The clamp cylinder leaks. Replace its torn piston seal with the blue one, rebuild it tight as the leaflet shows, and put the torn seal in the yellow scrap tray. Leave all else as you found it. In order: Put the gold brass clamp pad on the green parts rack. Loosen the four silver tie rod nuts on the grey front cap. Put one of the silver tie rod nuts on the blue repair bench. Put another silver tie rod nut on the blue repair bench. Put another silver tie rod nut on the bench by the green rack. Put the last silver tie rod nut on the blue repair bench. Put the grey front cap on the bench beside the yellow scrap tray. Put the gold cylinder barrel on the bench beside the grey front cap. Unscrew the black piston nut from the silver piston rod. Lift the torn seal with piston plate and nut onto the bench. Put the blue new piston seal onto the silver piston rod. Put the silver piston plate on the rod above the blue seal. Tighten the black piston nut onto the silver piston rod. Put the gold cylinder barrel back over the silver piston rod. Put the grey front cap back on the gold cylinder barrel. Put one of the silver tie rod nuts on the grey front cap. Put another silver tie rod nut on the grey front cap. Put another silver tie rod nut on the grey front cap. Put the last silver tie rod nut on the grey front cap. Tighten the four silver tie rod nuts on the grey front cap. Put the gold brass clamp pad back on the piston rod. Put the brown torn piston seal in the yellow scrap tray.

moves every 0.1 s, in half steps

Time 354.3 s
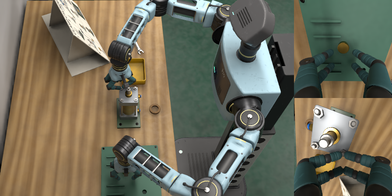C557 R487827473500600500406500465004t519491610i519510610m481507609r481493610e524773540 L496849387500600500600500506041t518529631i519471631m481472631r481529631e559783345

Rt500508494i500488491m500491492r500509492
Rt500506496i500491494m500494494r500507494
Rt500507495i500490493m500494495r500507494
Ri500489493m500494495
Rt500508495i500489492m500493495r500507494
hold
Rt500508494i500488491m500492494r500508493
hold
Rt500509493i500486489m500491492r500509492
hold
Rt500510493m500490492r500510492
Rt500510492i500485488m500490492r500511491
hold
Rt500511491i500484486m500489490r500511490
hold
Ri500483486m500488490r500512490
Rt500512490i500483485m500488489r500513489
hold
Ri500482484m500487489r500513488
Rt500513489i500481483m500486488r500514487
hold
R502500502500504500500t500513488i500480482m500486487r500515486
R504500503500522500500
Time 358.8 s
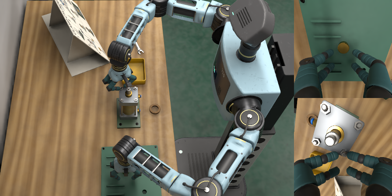C557 R487827472500600500417501445015t519485609i519515609m481515609r481485609e524774540 L496849387500600500600500506041t518529631i519471631m481472631r481529631e559783345

R489500492500416500500
hold
R500498500498486502500
hold
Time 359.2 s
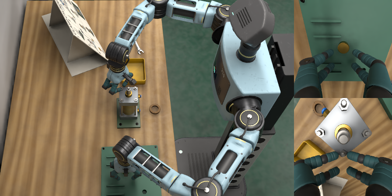C557 R485827471500600500435500424015t519485609i519515609m481515609r481485609e523774538 L496849387500600501600500506041t518529631i519471631m481472631r481529631e559783345

R502498502
R502500500500500500500t500505500i500495500m500495500r500504501
R502500500
Rt500505500i500495500m500495500r500505500
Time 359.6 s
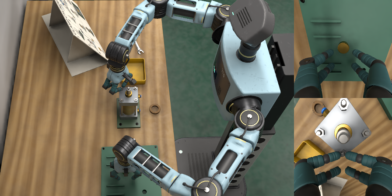C557 R485827471500600500435500424007t519489609i519511609m481511609r481488609e523774538 L496849387500600500600500506041t518529631i519471631m481472631r481529631e559783345

Rt500505500i500495500m500495500r500505500
Rt500500499i500499500m500495500r500505500
Rm500495500r500505500
Rt500503498i500495497m500497498r500503498
Rt500504498i500495497m500498497r500503497
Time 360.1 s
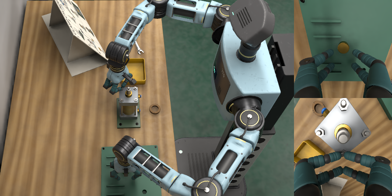C557 R485827471500600500435500424003t519490609i519510609m481506609r481493609e523774538 L496849387500600501600500506041t518529631i519471631m481472631r481529631e559783345

Rm500498497
Rt500504498i500494496m500497497r500503497
hold
Rt500505497i500493495m500496497r500503497
hold
Rt500506496i500492494m500495496r500505496
hold
Ri500491493m500494496r500506496
hold
Rt500507495i500489492m500493495r500507495
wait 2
Rt500508494i500488491m500492494r500508494
Rt500509494i500487490m500492493r500509493
hold
Rt500510493i500486489m500491492r500509492
hold
Rt500510492i500485487m500490491r500510491
hold
Rt500511492i500484487m500489491r500511491
R504500503500504500500
R505500505500524500500t500512491i500483486m500488490r500512490
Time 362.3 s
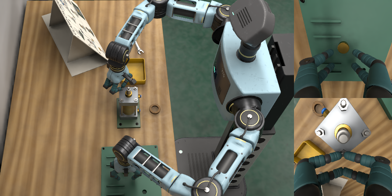C557 R485827471500600500435500424003t519491609i519510610m481505606r481495607e523774538 L496849387500600500600500506041t518529631i519471631m481472631r481529631e559783345

R507500506500550500500t500512490i500483484m500488489r500512489
R509500508500568500500e503496507
R511500508500576500500i500482483m500487488r500513488e502494509 Le496492501
R513500507500578500500t500513489i500481483
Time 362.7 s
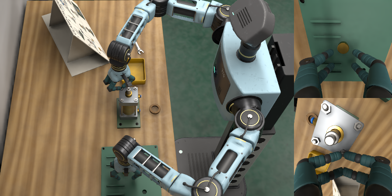C557 R487827472500600500411500454003t519491609i519510610m481505606r481495607e524774540 L496849387500600500600500506041t518529631i519471631m481472631r481529631e559783345

R513500507500576500500i500481482m500486487r500514487
R511500504500554500500
Rt500514488i500480481r500515486
R504500503m500485486
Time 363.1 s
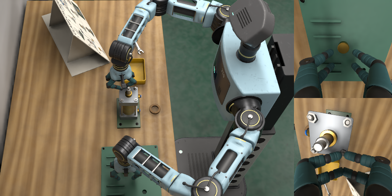C557 R488827473500600500402500481003t519491609i519510610m481505606r481495607e524773541 L496849387500600500600500506041t518529631i519471631m481472631r481529631e559782345

hold
R502500502500502500500
Rt500511491i500484486m500488490r500512490 Lt500495500i500505500m500505500r500495500
Rt500504497i500494496m500496497r500504497 L502506502
Rt500499500i500501500m500501500r500499500 L503514505t500495500i500505500m500505500r500495500
Rt500497500i500504500m500503500r500497500 L503524505t500495500i500505500m500505500r500495500
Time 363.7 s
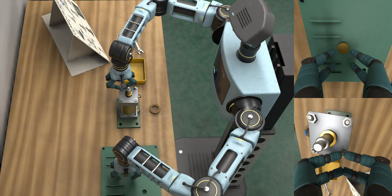C557 R488827473500600500402500482004t519490609i519510610m481506607r481494607e524773541 L496850387500600501600500506032t518524631i519475631m481476631r481525631e559783345

R504498503t500494500i500506500m500505499r500495499 L503528507t500495500i500505500m500505500r500495500
R504486503t500494500i500506500m500507501r500493501 L503526505t500495500i500505500m500505500r500495500
R508474502500504500500t500497500i500503499 L503518505t501500500i500505500m500505500r500495500
R530470502500520500500m500505502 Li500501500m500505500r500495500
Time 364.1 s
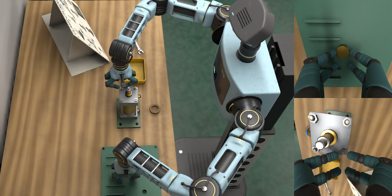C557 R488825473500600500402500483016t519484609i519516609m481512608r481488608e524773541 L496854388500600501600500506026t519521631i519478632m481482631r481519631e559784346

R555476503500536500500i500499500r500498501 Lm500505500r500495500
R576486507500550500500r500498501 Lt500499500m500505500r500495500
R582494507500554500500 Lm500505500r500495500
R566512505500544498500 Lm500505500r500495500
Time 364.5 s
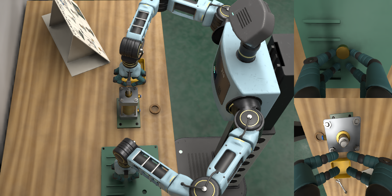C557 R499823474499600500400499507015t519484609i519515609m481515609r481485609e526771546 L496855388500600501600500506028t519522631i519478632m481487631r481513631e558784346

R542526505500528498500 Lm500505500r500495500
R520530502 Lm500505500r500495500
R508522502 Lm500505500r500495500
R504512501500502500500 Li500502499m500503500r500497500
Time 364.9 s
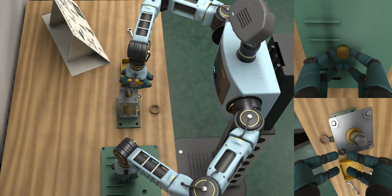C557 R504827474500600500402500519015t519484609i519515609m481515609r481485609e526773547 L496855388500600501600500506028t519522632i519478632m481493631r481508631e558784346

Lt500488495i500518493m500514492r500485492
Lt499477490i500533484m500528481r500472481
Lt499471485i500542474m500536470r500464470
Lm500535471
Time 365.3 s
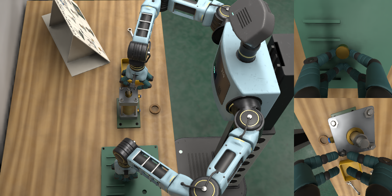C557 R504827474500600500402500520015t519484609i519515609m481515609r481485609e526773547 L496855388500600500600500506022t518518630i519480631m481495630r481505630e558784346

Lt500479491i500535481m500529479r500471479
Lt501485495i500527488m500521487r500478487
Lt501489497i500522492m500516491r500484491
hold
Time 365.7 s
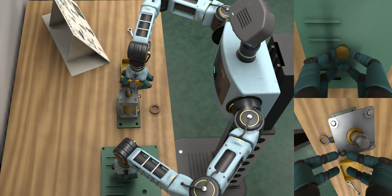C557 R504827474500600500402500520015t519484609i519515609m481515609r481485609e526773547 L496855388500600500600500506023t519519630i519480631m481495630r481505630e558784346

Rt500505500i500495500m500495500r500505500 L502496500i500521492
L502486500
Rt500505500i500495500r500505500 L504470503
Rt500505500i500495500m500495500r500505500 L507448507
